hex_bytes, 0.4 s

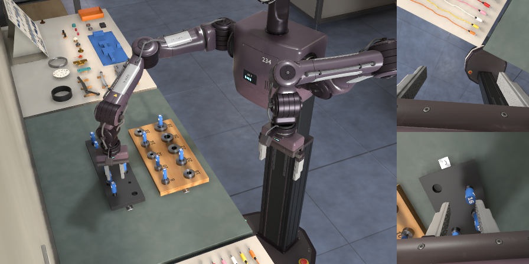R -316 1253 1339, 1 100 0, -99 1 -17, 39. L 215 950 1052, 0 100 0, -70 0 71, 110. Base. Camera 1350, -1 62 79, 100 1 0

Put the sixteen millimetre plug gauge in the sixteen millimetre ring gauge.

8288A77FD800800800A59800800800800800800000800800800
